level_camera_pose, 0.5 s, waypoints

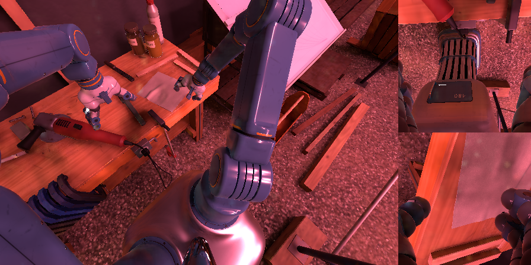R -58 627 554, -45 86 22, -80 -50 33, 69, tips 0 -46 116, 15 45 118, -15 45 118. L -273 435 315, 0 100 0, 71 0 71, 115, tips 0 72 116, 15 -71 117, -15 -71 117. Camera 1621, 0 88 47, 100 0 0
R486657388455586522420450533069t500500500i500500500m500500500 L432609329500600500571500571115t500500500i500500500m500500500

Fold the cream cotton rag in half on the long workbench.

R484660390453584528428445542069i500501500m500501500
